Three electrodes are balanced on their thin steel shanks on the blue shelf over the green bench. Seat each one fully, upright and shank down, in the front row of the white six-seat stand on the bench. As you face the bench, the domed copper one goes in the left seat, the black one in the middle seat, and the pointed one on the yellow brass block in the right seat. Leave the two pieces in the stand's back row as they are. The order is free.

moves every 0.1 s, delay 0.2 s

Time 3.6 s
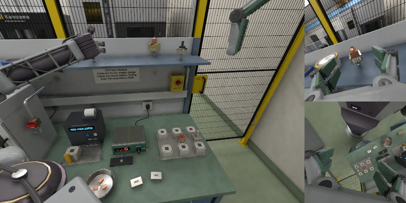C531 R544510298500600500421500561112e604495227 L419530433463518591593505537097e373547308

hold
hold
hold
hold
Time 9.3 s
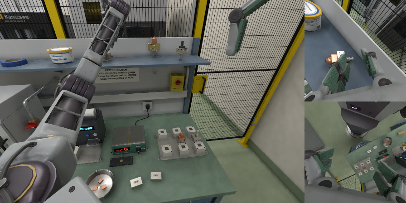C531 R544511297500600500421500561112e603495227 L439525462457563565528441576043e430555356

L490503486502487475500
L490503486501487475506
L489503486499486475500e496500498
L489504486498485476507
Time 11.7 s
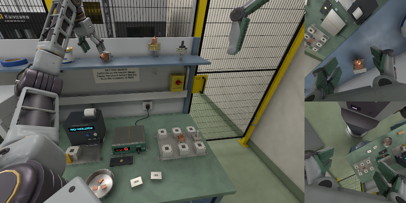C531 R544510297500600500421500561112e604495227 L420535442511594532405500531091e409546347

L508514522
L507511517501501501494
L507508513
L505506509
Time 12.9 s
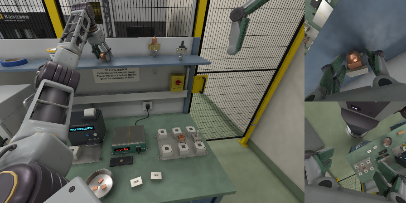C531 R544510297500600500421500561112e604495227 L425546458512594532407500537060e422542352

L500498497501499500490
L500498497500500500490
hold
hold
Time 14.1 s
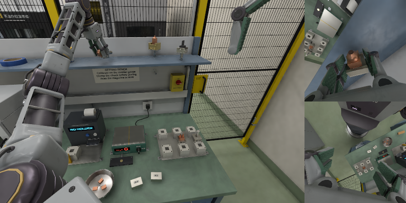C531 R544510297500600500421500561112e604495226 L427538445511594534413493549052e411548347

L504491460507515508500
L506491456508516509500
L509492452509518510500
L513496453509519512500
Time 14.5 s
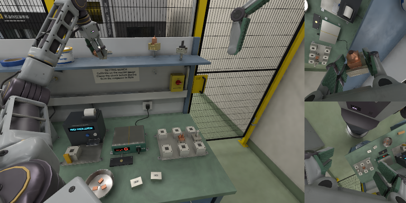C531 R544510297500600500421500561112e604495226 L429536429508591540427478565052e397552339

L517501456508520513500
L522509462508520514500
L525515469508519514500
L530523476508519515500
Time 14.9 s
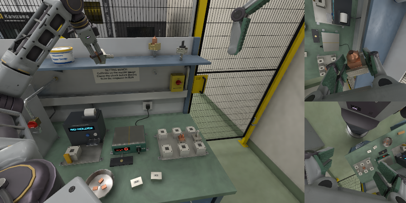C531 R544510297500600500421500561112e604495226 L435537412504587549453458578052e384554326

L534529481507519515500
L537533484507518515500
L538534487507518515500
L539534488506518516500
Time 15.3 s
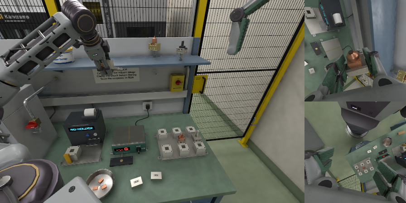C531 R544510298500600500421500561112e604495227 L447549402500582558487443581052e377553317

L539535488506517516500
L539536488506516516500
L538536488506517517500
L538536488506516517500
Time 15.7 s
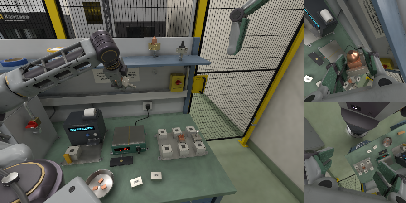C531 R544510298500600500421500561112e604495227 L463566398497576565522437575052e378553319

L538535489505515517500
L539536488505515518500
L539536488505515518500
L539536488505515519500e534521530
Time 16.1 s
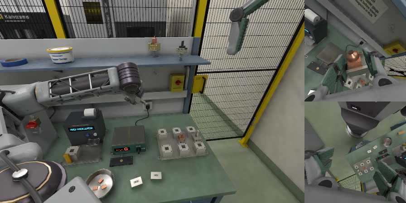C531 R544510298500600500421500561112e604495227 L479583394494570572555442561052e386557329

L538536488505515519500
L538535488505514519500
L538537487504513520500
L538537488504513520500
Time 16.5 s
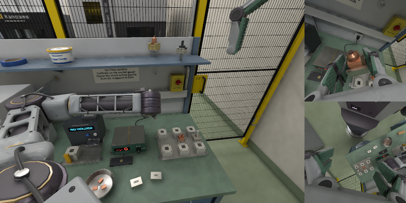C531 R544510297500600500421500561112e603495227 L495600390492562578581458542052e400566341

L537538489504512520500
L531540492504510517500
L526542494503509514500
L517539497502506510500
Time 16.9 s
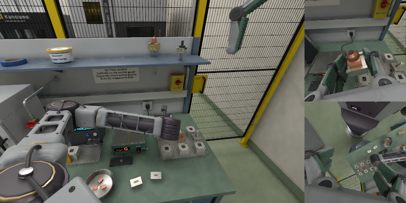C531 R544510297500600500421500561112e603495227 L511618386490555583596483523052e418578350

L509533500501503506500e517512501
L503528502501502503500e511508500
L501525502e508507499
L500522502500500501500
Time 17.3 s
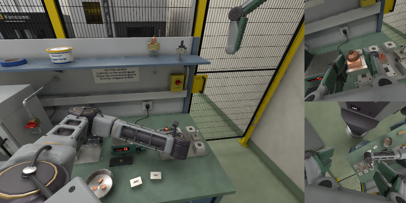C531 R543510297500600500421500561112e602495227 L519636386489551586599499513052e428586352

L499516502
L499509501
hold
hold
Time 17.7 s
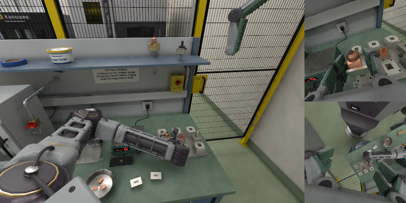C531 R543511297500600500421500561112e603495227 L520648388489550586599500512052e431589351

hold
hold
hold
L501497498501500500500
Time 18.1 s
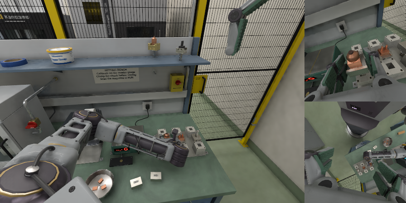C531 R543510297500600500421500561112e603495227 L520649388489550586599500513052e431589351

L501499498502500501500
L502501498503499501500
L502501498503499501500
L502501498503499501500
L502501498503500502500
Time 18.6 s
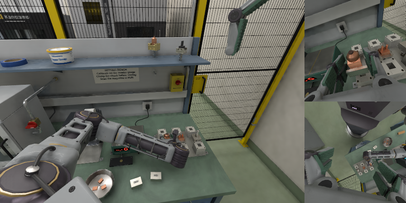C531 R543511297500600500421500561112e603495227 L520650388488549587599501513052e432590351

L502502498503500502500
L501502498
L501502498
L500502498
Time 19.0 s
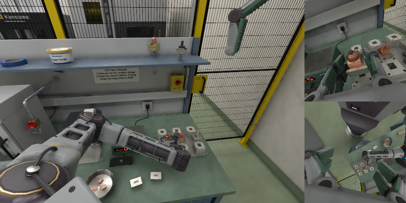C531 R543511297500600500421500561112e603495227 L521652388486545588599503514052e435592351

L500502498
L500502498
L500502497
L500502497
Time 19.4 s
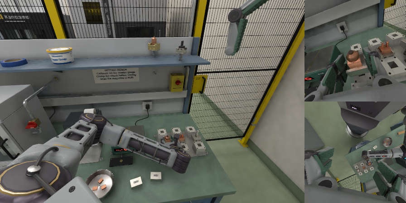C531 R543510297500600500421500561112e603495227 L521655388486545588599503514052e436593350

L500502498
L500502498
L500501498501499501500
L500501498
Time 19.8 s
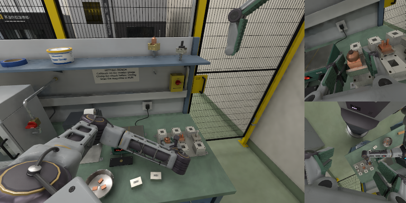C531 R543511297500600500421500561112e603495227 L521657388486545588599503514052e436594350

L499502498
L499504498
L499503498
L499502498
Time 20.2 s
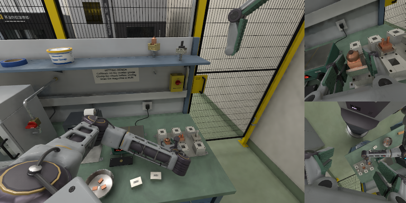C531 R543511297500600500421500561112e603495227 L521660388486545588599503515052e437595350

L499501498
L499502498
L499502498
L499502498
